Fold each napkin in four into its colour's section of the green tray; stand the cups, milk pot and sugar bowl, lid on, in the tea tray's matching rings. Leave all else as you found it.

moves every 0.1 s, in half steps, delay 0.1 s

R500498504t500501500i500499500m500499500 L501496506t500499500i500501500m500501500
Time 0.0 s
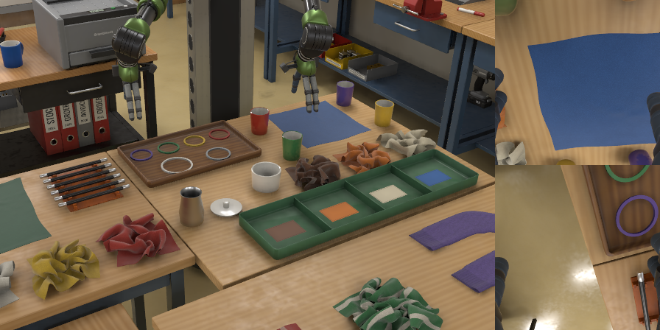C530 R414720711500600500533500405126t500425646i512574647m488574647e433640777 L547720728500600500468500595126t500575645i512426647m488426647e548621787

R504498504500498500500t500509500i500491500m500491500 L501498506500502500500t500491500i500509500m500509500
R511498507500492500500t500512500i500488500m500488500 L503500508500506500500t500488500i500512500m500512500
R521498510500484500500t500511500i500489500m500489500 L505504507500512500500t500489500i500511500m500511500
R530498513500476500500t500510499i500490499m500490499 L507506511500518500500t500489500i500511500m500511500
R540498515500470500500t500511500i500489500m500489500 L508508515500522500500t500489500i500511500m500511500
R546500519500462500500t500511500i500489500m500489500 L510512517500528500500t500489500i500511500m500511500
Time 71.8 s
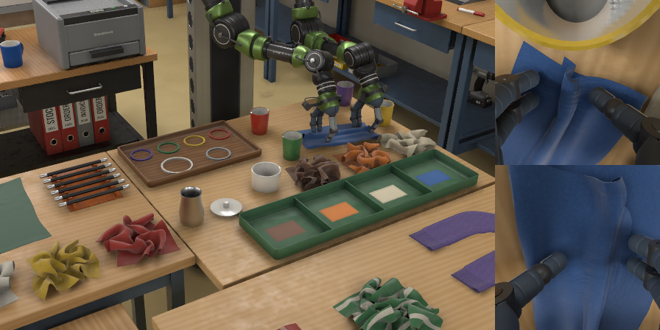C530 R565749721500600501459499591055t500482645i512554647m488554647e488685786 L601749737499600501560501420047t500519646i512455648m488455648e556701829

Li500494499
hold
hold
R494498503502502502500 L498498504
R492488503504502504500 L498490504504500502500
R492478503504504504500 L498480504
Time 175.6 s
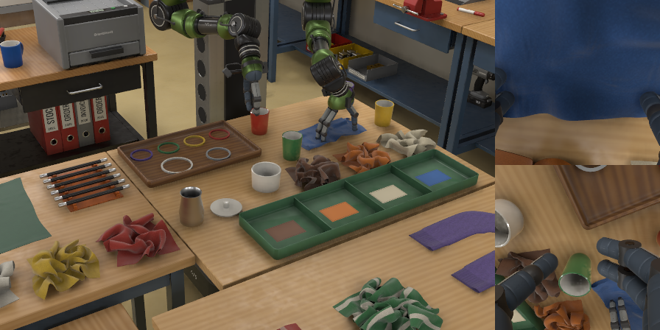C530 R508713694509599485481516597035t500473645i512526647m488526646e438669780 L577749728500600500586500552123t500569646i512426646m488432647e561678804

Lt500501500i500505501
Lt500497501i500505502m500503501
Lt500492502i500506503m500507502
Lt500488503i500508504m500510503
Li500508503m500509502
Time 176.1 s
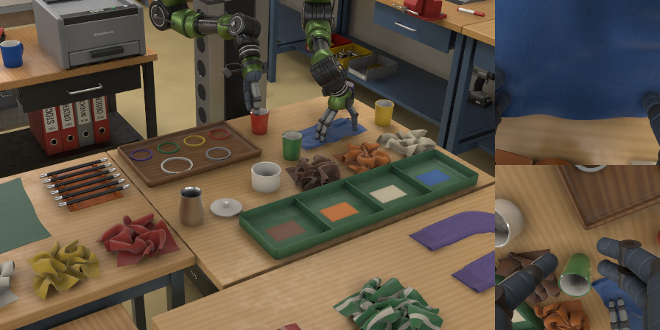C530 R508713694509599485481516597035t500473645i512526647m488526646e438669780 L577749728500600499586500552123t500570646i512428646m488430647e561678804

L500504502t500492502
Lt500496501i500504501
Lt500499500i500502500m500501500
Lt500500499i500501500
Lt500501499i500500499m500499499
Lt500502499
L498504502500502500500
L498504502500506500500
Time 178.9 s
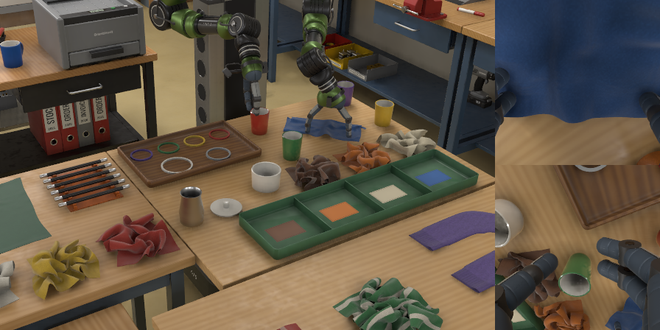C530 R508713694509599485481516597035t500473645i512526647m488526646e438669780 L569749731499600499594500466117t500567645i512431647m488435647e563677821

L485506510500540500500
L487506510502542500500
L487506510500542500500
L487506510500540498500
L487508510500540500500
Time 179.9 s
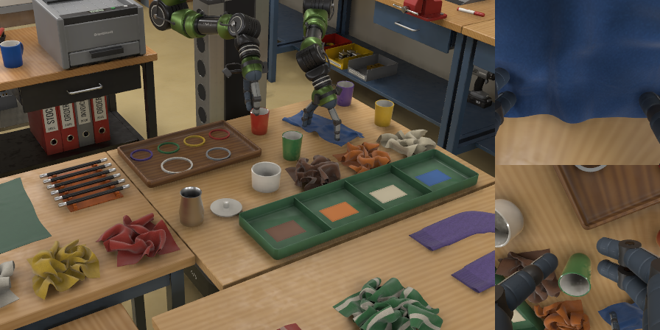C530 R508713694509599485481516597035t500473645i512526647m488526646e438669780 L564749733499600500564501423117t500567645i512431647m488435647e564676830

L493508505500532500500
L495506507500524500500
L497506506500518500500
hold
hold
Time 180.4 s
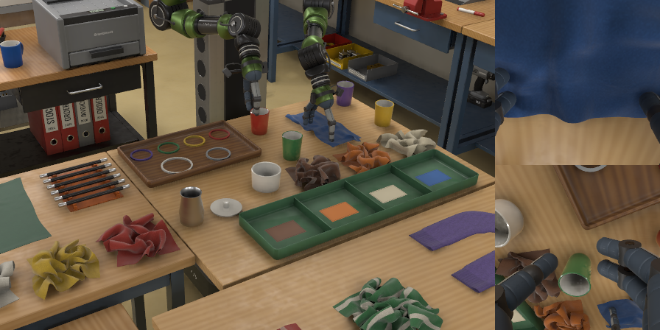C530 R508713694509599485481516597035t500473645i512526647m488526646e438669780 L562749733499600500547500412117t500567645i512431647m488435647e564675832

hold
hold
R507502505500496502500 L500494504
R516504512502494502500 L500480504500500498500
R529506523504490504500 L503468506
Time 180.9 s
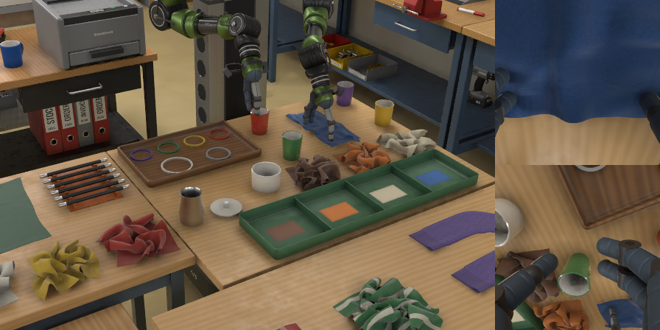C530 R508713695509599486480516597035t500473645i512526647m488526646e438669779 L562749734499600500546501411117t500567645i512431647m488435647e564675833

R536508528506488503500 L503462506t500504500m500496500
R529508525504490504500 L503472506t500504500
hold
hold
R502500502
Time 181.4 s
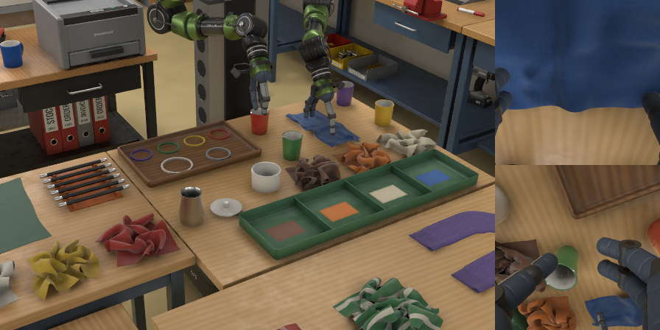C530 R513715699507599489474513596035t500473645i512526647m488526646e437670775 L562744734500600500546500411122t500570645i512431647m488431647e564674835

L500498502
hold
R504500504500498500500t500496500i500504500m500504500 L502498502t500495500i500503500m500504500
R522506520502492502500t500495500i500505500m500505500 L511490507498500500500t500488500i500511500m500512500
R545514537506486503500 L520482514496500502500t500488500
R561520553508482503500 L531478525t500488500i500510500m500511500
R569524560510480503500 L538482530498498504500t500488500i500510500m500511500
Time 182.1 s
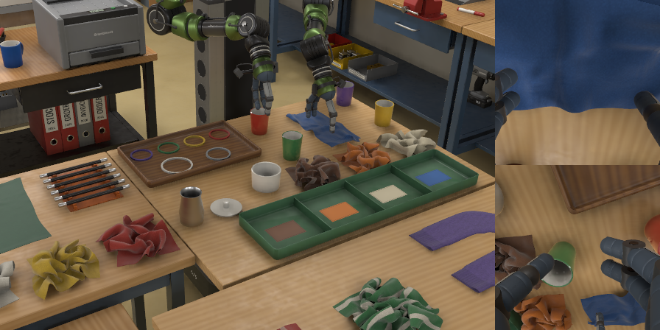C530 R516715701507599490471512595044t500469645i512530647m488530647e437671772 L564742735500600499546500411103t500561646i512440647m488440647e564674836

R574524562510480503500 L542488533498498504500t500488500i500510500m500511500
R574526564510480503500 L540492532t500488500i500510500m500511500
R574528564508482503500 L534494530498498502500t500488500i500510500m500511500
R572530562508484501500 L527496523t500488500i500511500m500511500
R574532562506486501500 L523500522498498502500t500488500i500511500m500512500
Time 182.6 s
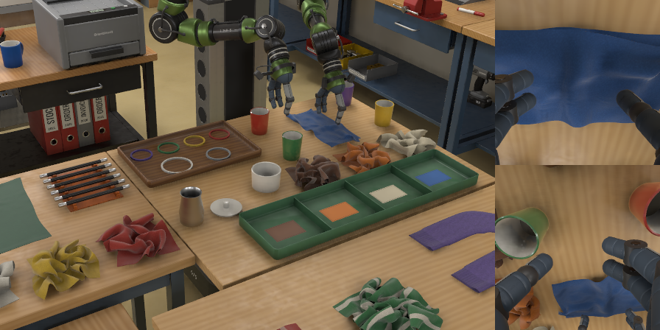C530 R531721713505600497458505591045t500468645i512531647m488531647e440674762 L571740741497600498546500411072t500544646i512454647m488455647e559672843

R573534560506486499500 L520502518t500495500i500512500m500510500
R573538560504488500500 L518502516t500495500i500505500m500505500
R571542558504488500500 L516504514498498500500t500498500i500505500m500504500
R567546553504490500500 L509504511t500496499i500502499m500502499
R560550547504490500500 L507506507t500492498i500506498m500506498
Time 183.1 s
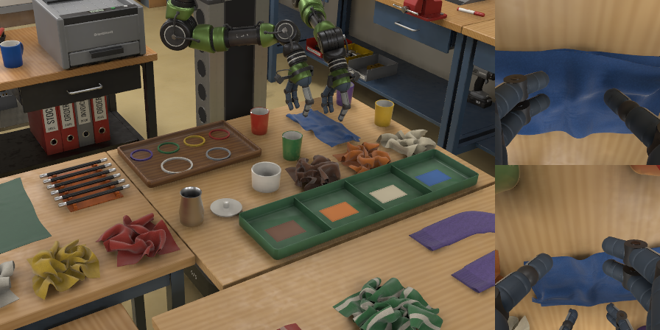C530 R545728725504600500450502587045t500468645i512531647m488531647e449676755 L575740745496600497547499412049t500533646i512466647m488467647e555670846

R549556539 L503506506500498502500t500499500i500502500m500501500
R540558532 L500508502t500502500i500501500
R529552523 Lt500504501
R518542516 L500506500500500500500
R511526509
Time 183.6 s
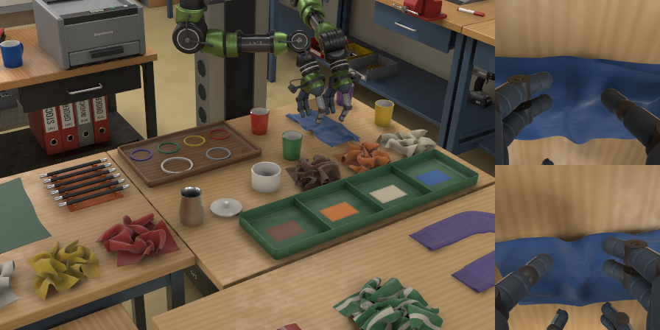C530 R555739733504600502447500585045t500468645i512531647m488531647e458678752 L576742746495600497548500412045t500531645i512469646m488469647e554670846

hold
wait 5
R498500500
hold
hold
R498506500 L500506502
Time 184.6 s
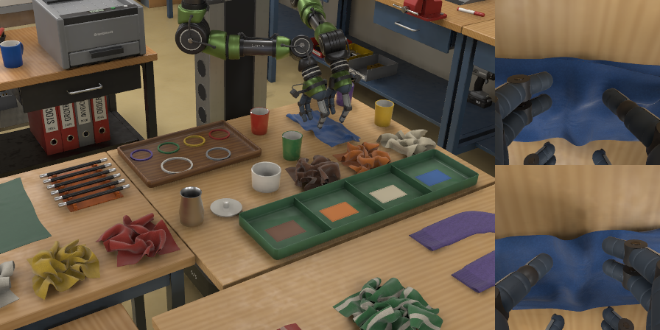C530 R557742734505600502447500584045t500468645i512531647m488531647e459678752 L577742746495600497548500412046t500532645i512469646m488469647e554670846

R500514502 L500514502
R502520502 L502520504
R504522504 L502522504500500498500
R504524504 L504522504
R504522504500500502500 L502522504
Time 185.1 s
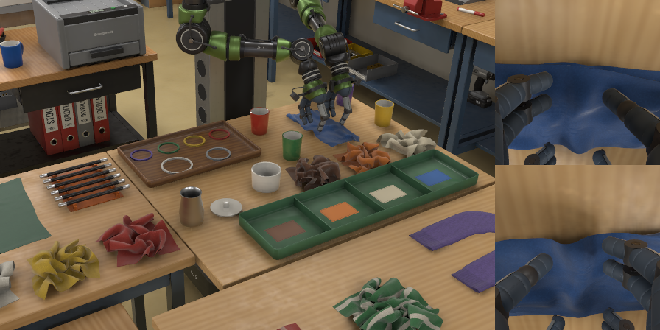C530 R557745734504600502447500585045t500468645i512531647m488531647e460678752 L577745746496600497548499412046t500532645i512469646m488469647e554670846

L502516502
R500508502
hold
hold
hold
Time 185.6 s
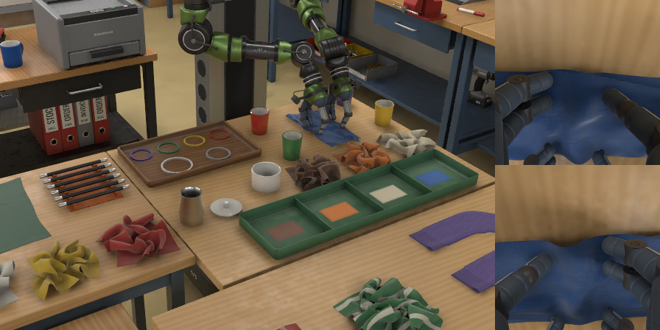C530 R558748734503600503447500585045t500468645i512531647m488531647e461678752 L578748746496600497548499412046t500532645i512469646m488469647e554671845

hold
R498502500 L498502500
R498504500 L498506500
R500506500 L498508500
R500508500 L498508500
R500508502 L498508500
R500508502 L498510502
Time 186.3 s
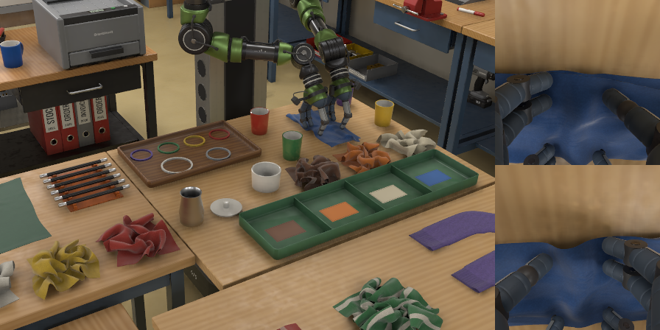C530 R558749734503600503447500585045t500468645i512531647m488531647e461678752 L577749746496600497548499412046t500532645i512469646m488469647e554671845

R498508502
R500508500 Li500500501
hold
Ri500501501 L500508500500500500500
Ri500501501 Li500499502
hold
Ri500501501
hold
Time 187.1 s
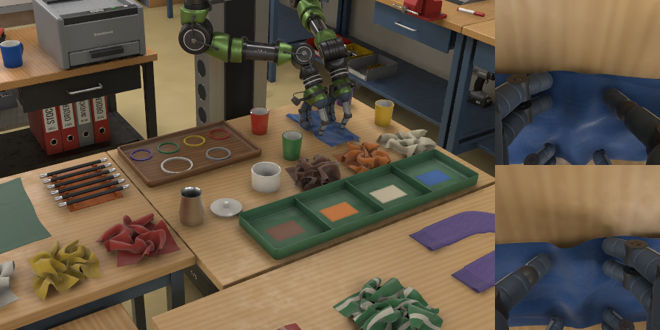C530 R558749734503600502447500585045t500468645i512531646m488531647e462678752 L577749746496600498548500412046t500532645i512469646m488469647e554671844

Rt500504500i500497501m500496500 Lt500496500i500503501m500504500
Ri500496501m500495500 Lt500495500i500504501m500505500
R498506500t500505500 L500506502m500505500
Rt500505500i500495500m500495500 Lt500495500i500505500m500505500
Rt500505500m500495500 L500506500t500495500m500505500
Rt500504500i500495500m500495500 Lt500495500i500505500m500505500
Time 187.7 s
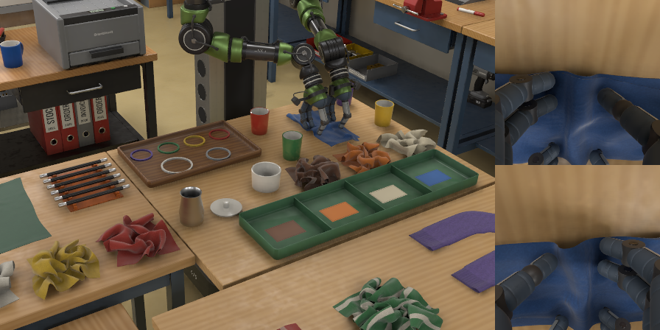C530 R558749734503600503447500585036t500473645i512528646m488525646e462678752 L577749746496600498548500412036t500527645i512472646m488475647e554671844

Rt500504500m500495500 Lt500495500i500499501m500505500
Rt500504500i500496500m500495500 Lt500495500m500505500
Rt500504500i500496500m500495500 L500508502t500495500m500505500
Rt500504500m500495500 Lt500495500m500505500
Rt500504500i500496500m500495500 Lt500495500m500505500
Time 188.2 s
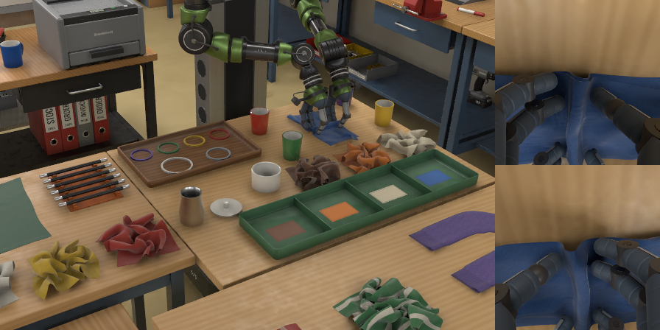C530 R558749734504600502447500585025t500479645i512523646m488518647e462678752 L577749746496600497548499412025t500520645i512473646m488482647e554671844

Rt500504501i500497501m500495500 L498506502t500495500m500505500
R498508500500500500500t500504501i500497501m500495500 Lt500495500m500506500
Rt500504500i500497501m500495500 L498508502t500495500m500506499
Rt500505500i500496500m500495500 Lt500495500m500506499
Rt500505500i500496500m500495500 Lt500495500m500507499
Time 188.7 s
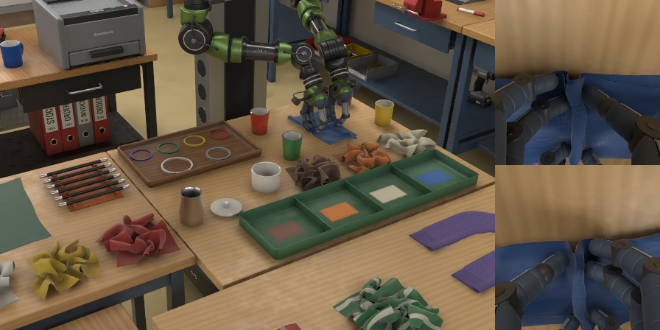C530 R558749734504600502447500585014t500484645i512518646m488512647e462678752 L577749746496600497548499412016t500513645i512474646m488486647e554671844

Rt500505500i500496500m500495500 L500508502t500495500
Rt500504500i500496501m500495500 Lt500495500m500502499
Rt500504500i500496501m500495500 Lt500498499i500501500m500504498
Rt500504501i500496501m500495500 Lt500495498i500504500m500507498
Rt500505500i500496500m500494500 Lt500493496i500506499m500509497
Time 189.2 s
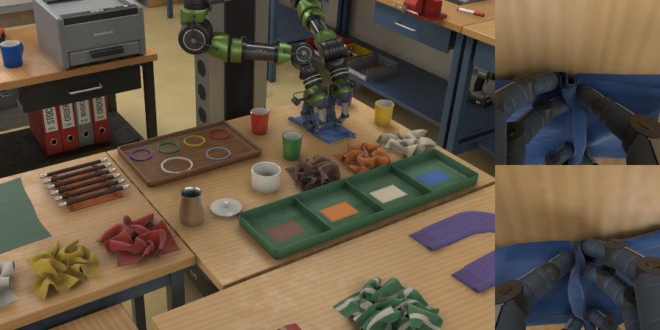C530 R558749734504600502447500585003t500489646i512513646m488507647e462678752 L577749746496600497548499412010t500508645i512475646m488488647e554671845

Rt500500499i500495500m500494499
R496508500t500500499i500494500m500497499 Lt500490495i500507499m500511496
R496506498m500498499 L500504500t500488494i500509498m500513495
R498504498i500495500 Lt500488494
Rt500501500i500494500 Lt500488494
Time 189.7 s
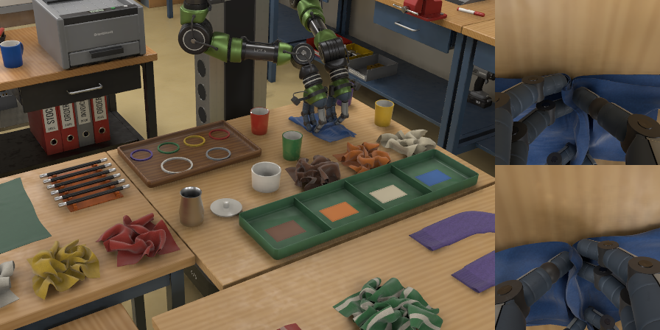C530 R558749735504600503447500585001t500488646i512508647m488505647e461678752 L577749746496600497548499412000t500504643i512483644m488491646e554671845

Li500505499m500514495
Rt500502499i500498499m500497499
Rt500508497i500495497m500493497
Rt500514494i500491495m500488495 Lt500488494i500505498
Rt500519491i500487494m500485493
Ri500487494
hold
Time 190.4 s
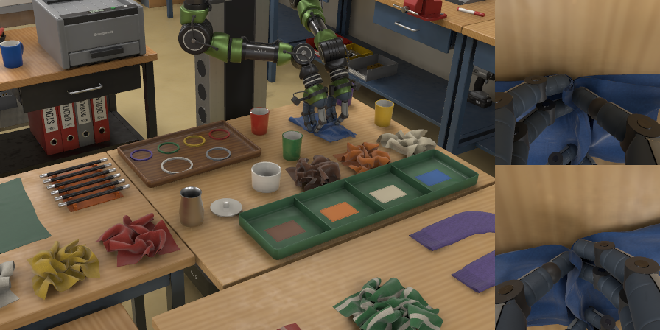C530 R558749734504600502447500585000t500490645i512505646m488504647e462678752 L577749746496600497548499412000t500504643i512484644m488491646e554671845

hold
R498498498 L500500502
R496494498 L502496502
R496486498 L502488502
R496480498 L500480500
R498474500 L500472500t500488494
R498470500 L500470500
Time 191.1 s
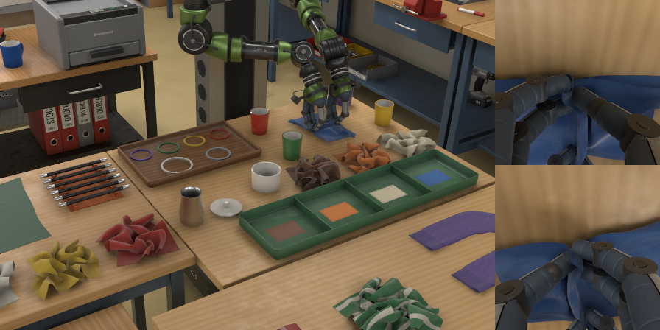C530 R558747734504600503447500585000t500491645i512504646m488504647e461678752 L578748746496600497548499412000t500503643i512485644m488491647e554671845

R500468500 L500470500
R500470498 L500470500m500515494
R500470496 L500470498
R502472496 L502470496i500505499
R502474496 L502474496
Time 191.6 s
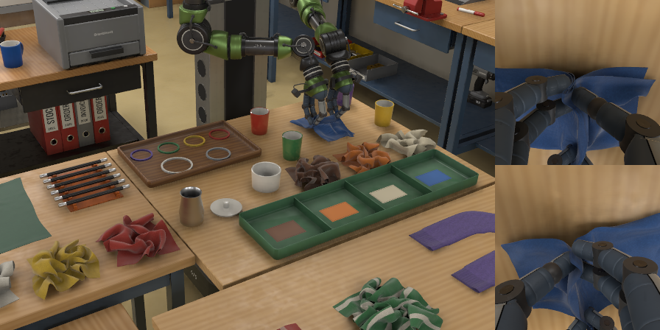C530 R558741734504600502447500585000t500491645i512504646m488504647e460678752 L578742746496600497548499412000t500503643i512485644m488491647e553670846

R500480498 L502480498
L500488500t500487494
R500494500 L500494500
hold
Lt500487493i500505498m500516493
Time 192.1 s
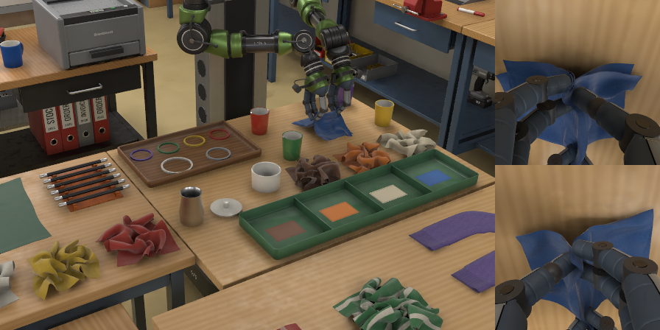C530 R558738733504600502447500585000t500491645i512504646m488504647e460678752 L578738745496600497548499412000t500503644i512485644m488491647e553670846

R498498500
hold
L500498500
R500488498 L502488498500498500500
R502476496498500498500 L504476496
R507458489498500496500 L507458491498494498500
R512442484497500494500 L513444486498494498500
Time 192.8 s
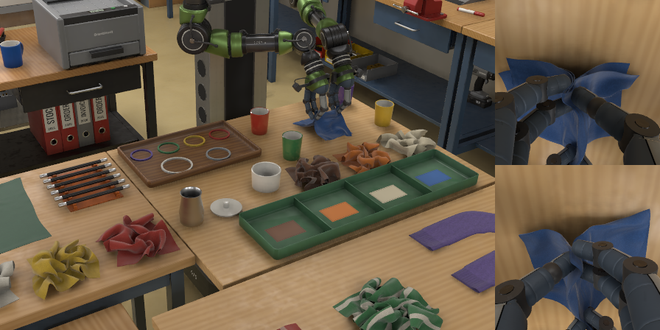C530 R558736733504600502447500585000t500491645i512504646m488504647e460678752 L578737745496600497549499413000t500503644i512485644m488491647e553670846

R518428478495500495500 L518428480496492496500
R523420473495500493500 L525420475496490496500
R529418468493500493500 L531418470492488497500
R532420466491498491500 L534420466489488495500
R540422461487496489500 L540422461487488493500
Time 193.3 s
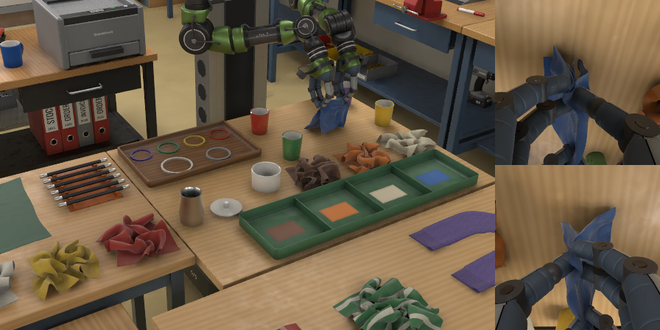C530 R562723729508600500447505584000t500491645i512504646m488504647e463678752 L582723741498600494554496416000t500503644i512485644m488491647e553671843

R543424457484496488500 L545426458485488492500
R549428452484496488500 L551428454483486492500
R552432450484496488500 L555432451483486492500
R556438447484494488500 L556436447483486492500
R558442445482494488500 L558442447483488492500
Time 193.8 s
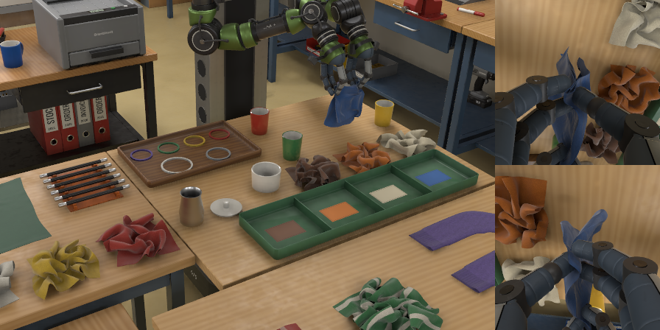C530 R571708720516598491445517582000t500491645i512504646m488504647e470678751 L591709732503599483560485422000t500503644i512486644m488491647e553674835

R560448445482496488500 L560448445483488492500
R560452443482498488500 L562452444483490492500
R562456442484498488500 L564456442483490492500
R564458442484500488500 L566460442483490492500
R565460440484500488500 L566462442483490492500
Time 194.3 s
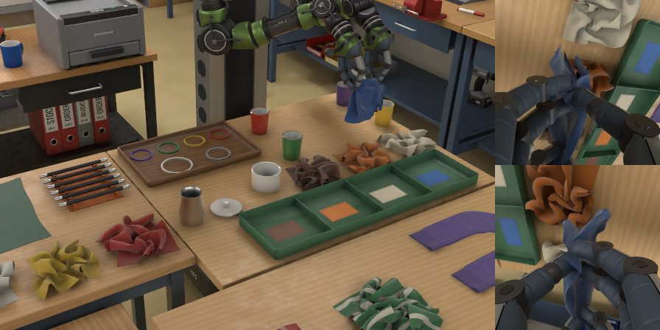C530 R584698708524595481445530578000t500491645i512504646m488504647e480677749 L604698720510596473565473429000t500503644i512486644m488491647e555677824

R565464438484500488500 L567464440483490492500
R565468436484500488500 L567468438481490494500
R565472434484500488500 L567470436481490494500
R565476434485500490500 L567476434483492494500
R563480432485498490500 L565480432485492492500
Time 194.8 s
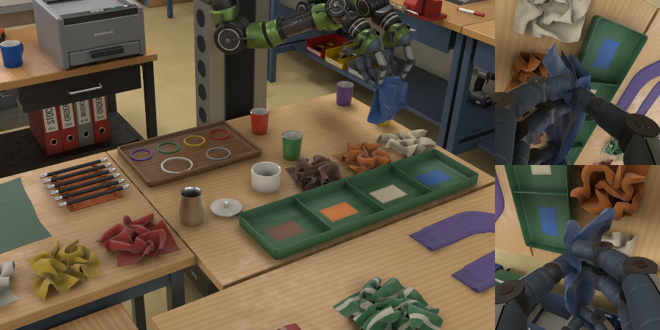C530 R598691695531591471447542574000t500491645i512504646m488504647e491675745 L618692708516591463568462437000t500503644i512486644m488491647e560678812

R560484429487498491500 L562484430487494491500
R558486427489500491500 L560486429487496493500
R558488425489500491500 L558488427487500493500
R558490425489500493500 L558490425489500493500
R555492423489500493500 L558490425489500493500
